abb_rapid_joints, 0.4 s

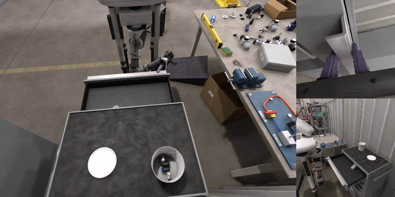R joints -76 -17 -17 141 66 115 142, 405 131 64, 85 -53 0, 0 0 100, 24. Torso joints 617. Camera 1127 2 819, -55 4 -83, 9 100 -2
MoveAbsJ [-75.8,-17.0,-17.0,140.7,65.6,115.0,141.6], vmax, fine, tool0;
g_MoveTo 24.0;
Set_torso [617.0];

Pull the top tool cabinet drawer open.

MoveAbsJ [-71.2,-17.1,-23.4,140.9,63.3,115.2,141.1], vmax, fine, tool0;
g_MoveTo 0.4;
